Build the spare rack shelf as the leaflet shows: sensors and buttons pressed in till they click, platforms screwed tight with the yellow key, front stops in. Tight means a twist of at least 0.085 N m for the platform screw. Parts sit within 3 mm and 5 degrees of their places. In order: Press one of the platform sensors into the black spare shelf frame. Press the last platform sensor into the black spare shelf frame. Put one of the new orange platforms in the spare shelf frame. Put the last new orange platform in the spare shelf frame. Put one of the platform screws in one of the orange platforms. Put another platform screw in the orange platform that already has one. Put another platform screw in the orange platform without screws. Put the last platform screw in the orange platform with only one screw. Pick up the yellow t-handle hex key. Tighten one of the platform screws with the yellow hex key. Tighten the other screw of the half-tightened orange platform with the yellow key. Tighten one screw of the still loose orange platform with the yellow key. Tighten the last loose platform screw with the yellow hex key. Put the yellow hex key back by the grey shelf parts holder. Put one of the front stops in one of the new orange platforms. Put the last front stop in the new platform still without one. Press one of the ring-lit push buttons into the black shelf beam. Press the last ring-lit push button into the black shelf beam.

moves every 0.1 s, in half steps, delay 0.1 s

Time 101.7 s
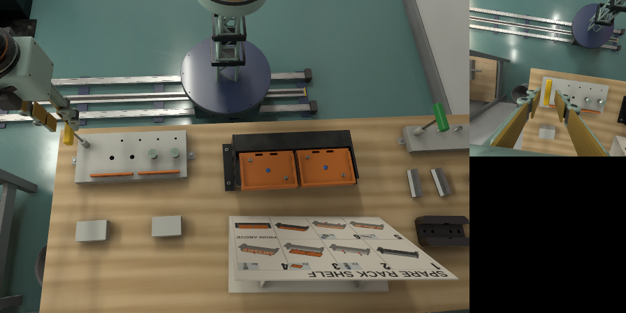C571 R408671330500600500600500507040e443489386

R500536500500500500490
R502524500
R500512500500500502500
R500504500
hold
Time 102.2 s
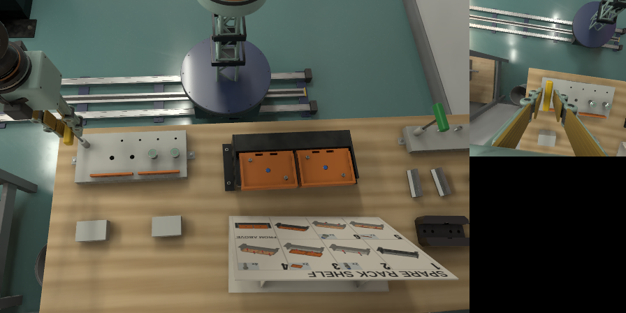C571 R408679329500600500600500507030e441494382

hold
R500500500500500500470
hold
hold
hold
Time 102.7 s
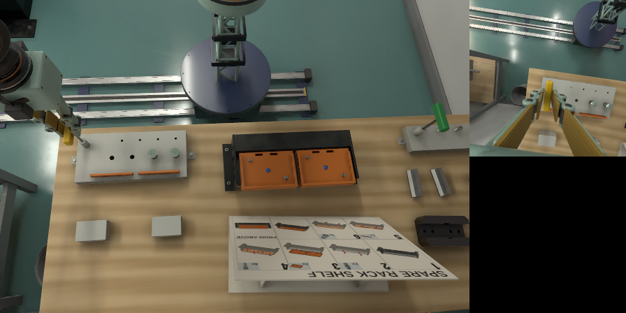C571 R408679329500600500600500507017e441494382

hold
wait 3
R502482500
R500462500
R500444500
R502440500500498500500
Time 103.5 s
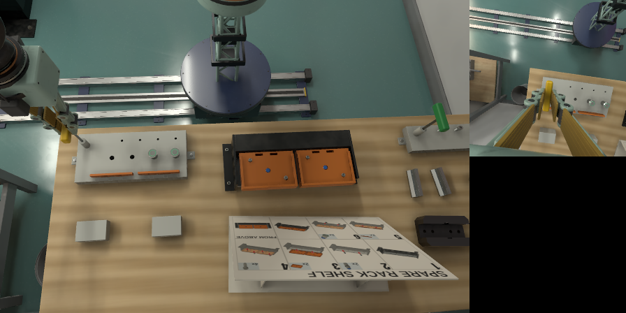C571 R408674330500600500600500507017e443492384

R510432499502480498500
R525424497502458498500
R556442490502446500500
R591470487502446500500
R611492484502446500500
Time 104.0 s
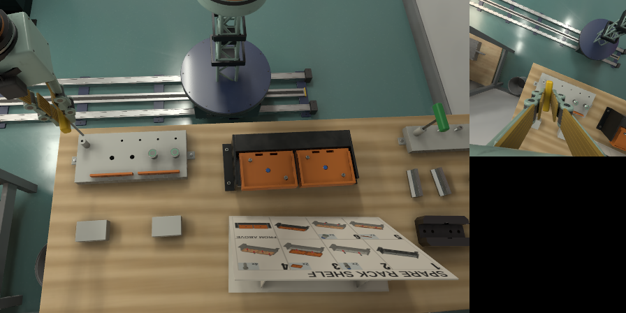C571 R416658329500600500593501536017e451481391

R613496484500446498500
R611498484501446496500
R613500486501446496500
R613502486501446496500
R613500486501446496500
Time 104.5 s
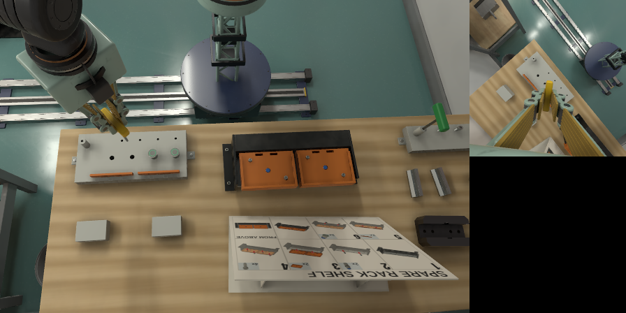C571 R445657325498600500566501575017e469476388

R611500484501446496500
R611500484501446496500
R613500484501446496500
R613498484501446496500
R613500484501446496500
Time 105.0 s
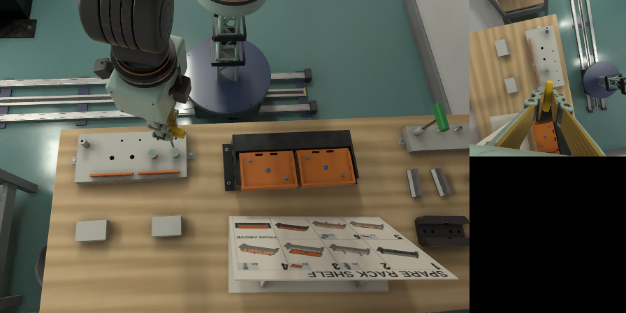C571 R474657321498600500522500597017e486474384

R613502484501446496500
R613500486499446496500
R613500484499444496500
R613500484501444496500
R613502484501446496500
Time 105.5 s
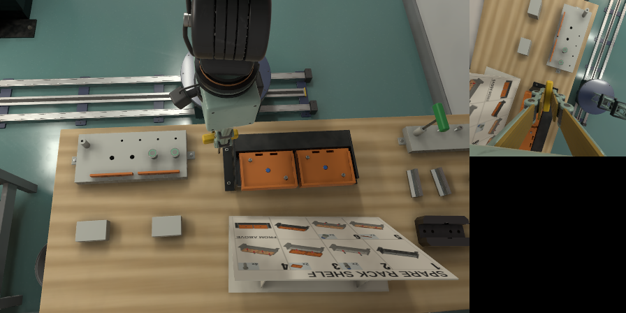C571 R503657318498600500473500596017e505474382

R613500484501446496500
R613498484501446496500
R611500484501446496500
R611502484501446496500
R613500484499446496500
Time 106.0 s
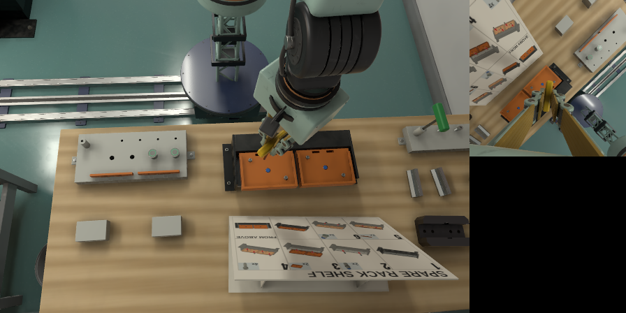C571 R532657314498600501431498572017e523476381

R613500484499446496500
R613500484499446496500
R613502484501446496500
R614500482501446496500
R612502482501446496500
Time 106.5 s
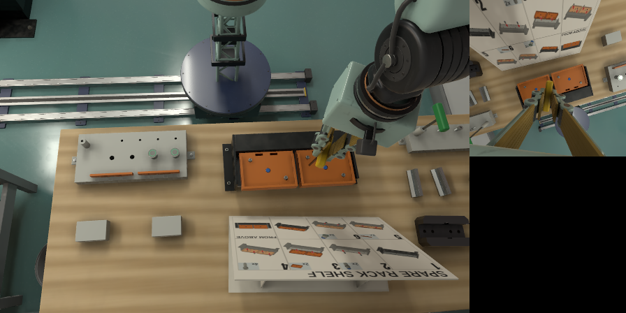C571 R561657311498600501405498531017e540479380

R607508485499446496500
R597518486499450496500
R560530490499468496500
R523538495
R500526498
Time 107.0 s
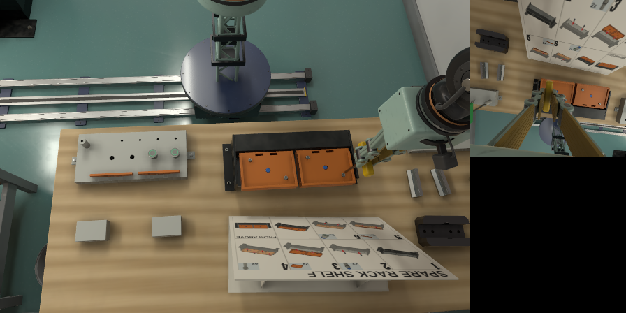C571 R584662307498600501400498493017e555486378

hold
R498500500
hold
hold
hold
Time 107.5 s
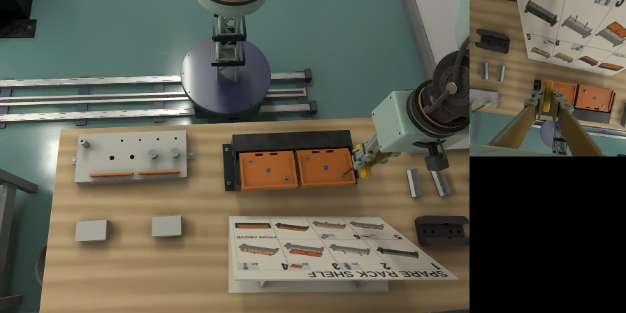C571 R583664308500600500400500493017e555488377

hold
R500504500
R500508500
R500512500
R500514500500504500500
R500510500500526500500
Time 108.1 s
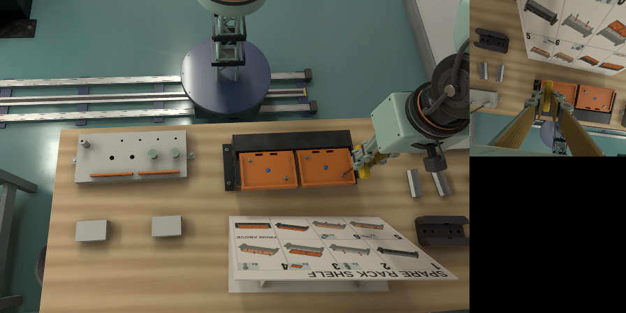C571 R583665308500600500400500493017e555489376

R500504500500548500500
R500502500500538500500
R500500500500516500500
hold
hold
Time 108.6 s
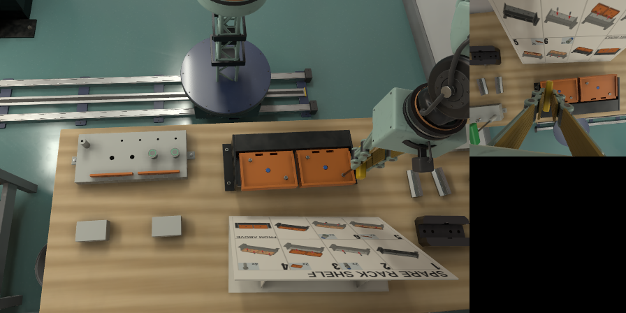C571 R583666307500600500402500517017e555489376

R500500502500534500500
R500500502500566500500
R500500498502582500500
R500500500502582500500
R498500500502584498500
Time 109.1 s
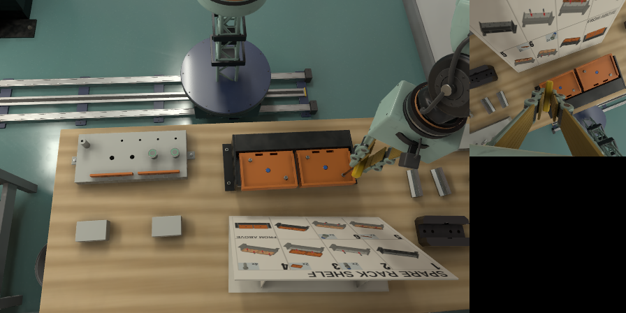C571 R583666308500600499415500553017e556489376

R500500500500584500500
R500500500500584500500
R500500500502584500500
R500500502500582500500
R500500500500582500500
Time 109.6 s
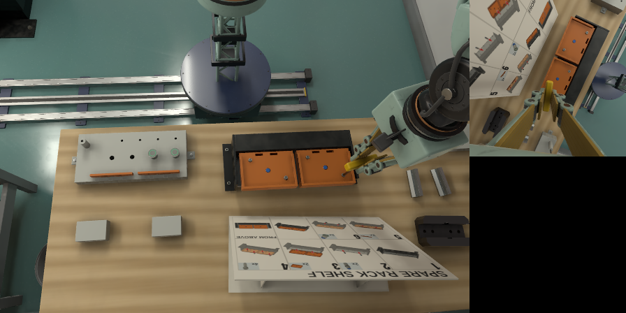C571 R583667307500600500475500597017e555490376

R500500500502584500500
R500500500502584500500
R500500500500584500500
R498500500502584500500
R500500500502582502500
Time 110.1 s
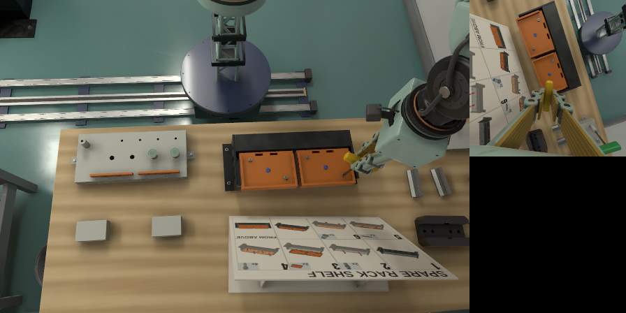C571 R583667308500600500548500588017e555489376

R498500502500582500500
R500500502500584502500
R500500500502584502500
R502500498504584503500
R500500502500584500500
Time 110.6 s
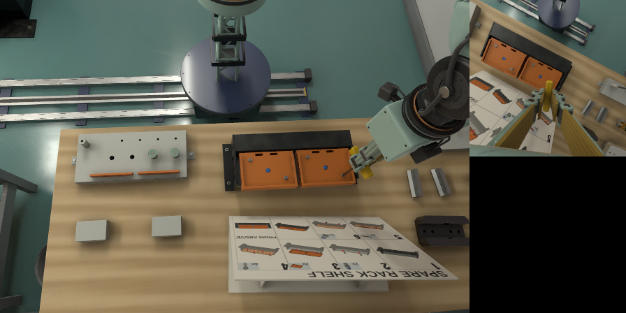C571 R583667307500600500595500531017e555490375

R499500504498584500500
R500500502500582500500
R500500498504582501500
R500500498504584501500
R500500500500584500500
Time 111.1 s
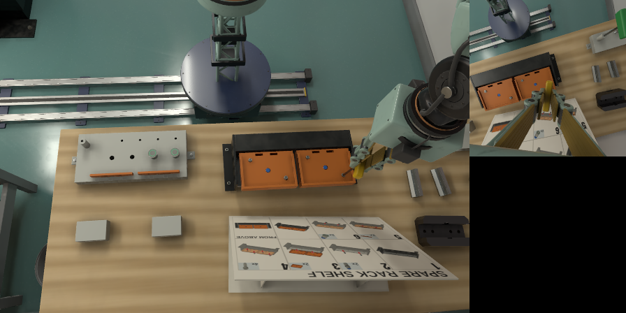C571 R583667307500600501591501458017e556490375

R497500504498584500500
R500500502500584500500
R500500500502584500500
R500500500502584500500
R500500498502584502500
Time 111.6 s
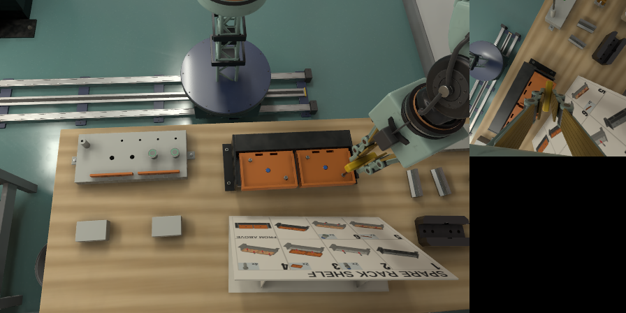C571 R583667308500600500537500407017e555489376

R502500500500582502500
R500500500502582500500
R498500502500584500500
R498500500500584500500
R502500500502584502500
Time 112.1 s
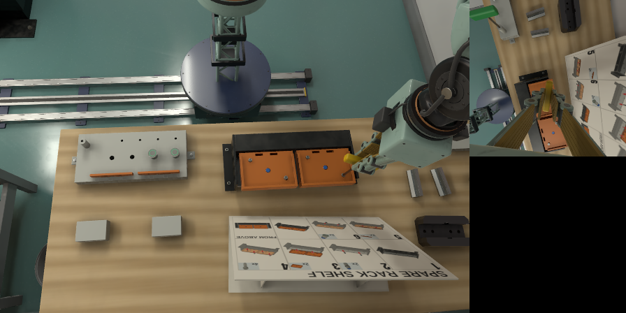C571 R583667308501600500463500407017e555489376

R500500500502582502500
R500496502500556502500
R500490502500516500500
R500488500502474500500
R500494498502440500500
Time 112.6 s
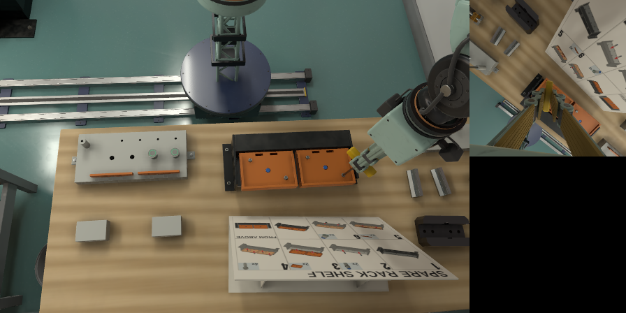C571 R583666308500600500420500440017e555489376

R500498498500420500500
R500500500500416500500
R500500502500416500500
R500500500500416500500
R500500500500416500500
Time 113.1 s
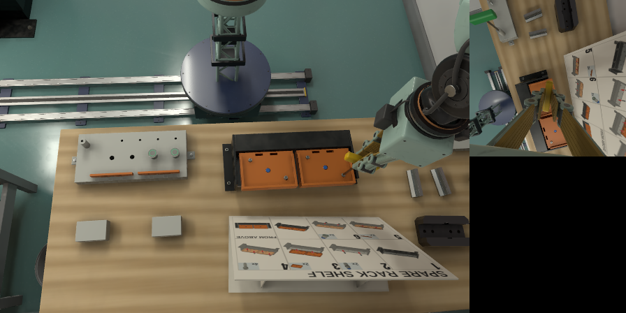C571 R583665308500600500474500404017e555489376

R500498500500416500500
R500498500500414500500
R500500500500414500500
R500502500500414500500
R500500500500414500500
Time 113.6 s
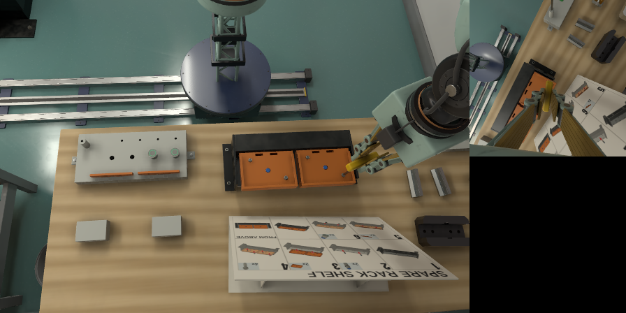C571 R583665308500600500548500412017e555489376

R500500500500416500500
R500500500500416500500
R498498500500414500500
R498500500500414500500
R500500500500414500500
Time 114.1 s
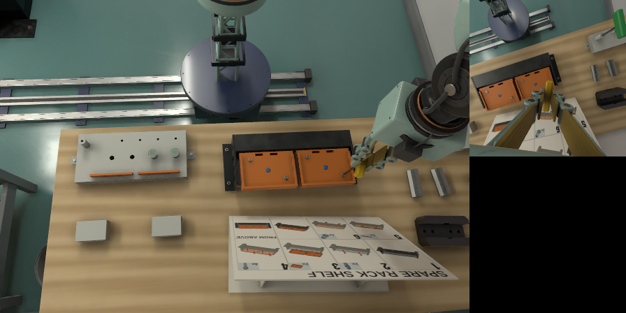C571 R583665308500600500596500471017e555489376

R500500500500414500500
R500500500500414500500
R500498500500416500500
R500500500500416500500
R500500500500414500500
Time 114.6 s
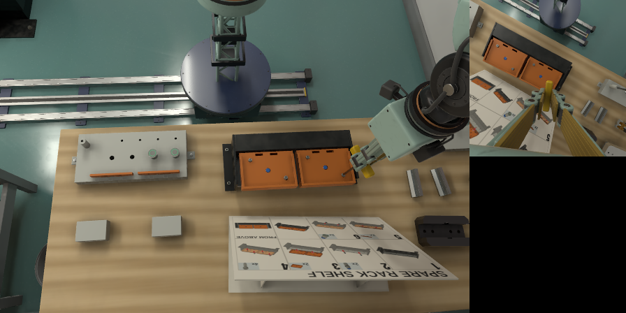C571 R583665308500600500589500546017e555488376

R500500498500414500500
R500500498500414500500
R500500500500416500500
R500500500500416500500
R500498500500414500500
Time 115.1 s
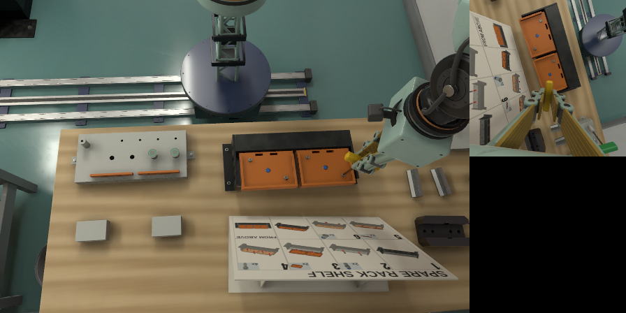C571 R583665307500600500531500595017e555489376

R500498500500414500500
R500500500500414500500
R500500500500416500500
R502500500500416500500
R502500500500414500500
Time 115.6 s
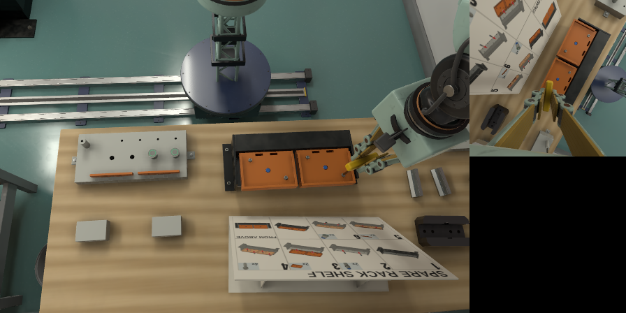C571 R583665307500600500456500590017e555489376

R500500500500414500500
R500500500500416500500
R500504500500442500500
R500510500
R500510500500496500500
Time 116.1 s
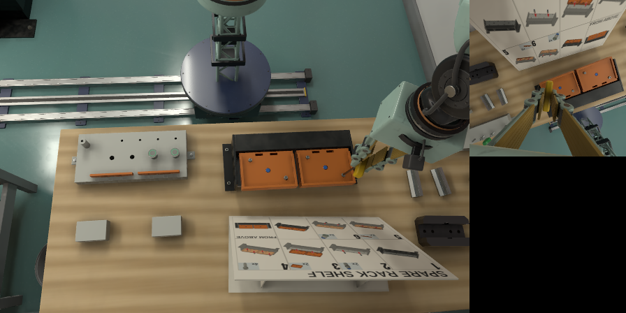C571 R583665308500600500408500539017e555489376

R500506500
hold
hold
R500500500500534500500
R500500500500568500500
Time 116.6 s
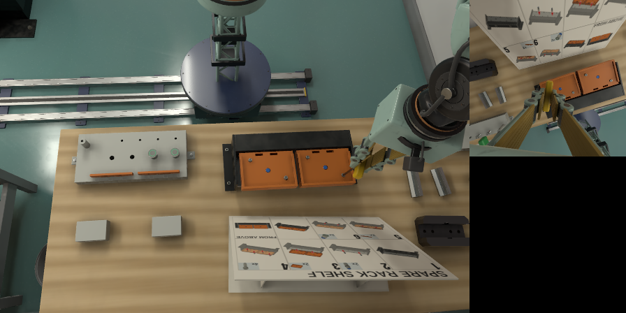C571 R583667307500600500407500538017e556490375

R500500500500584500500
R500500498502582500500
R500500502500580500500
R498500500500580500500
R498500502500582500500
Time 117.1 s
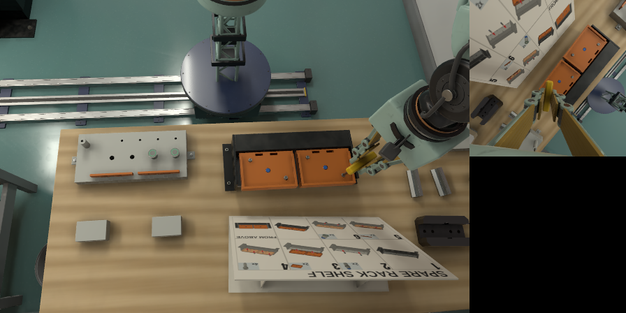C571 R583667307500600500451500587017e556490375

R500500500502584500500
R498500500502584500500
R500500502500582502500
R500500500502582502500
R502500500502584502500
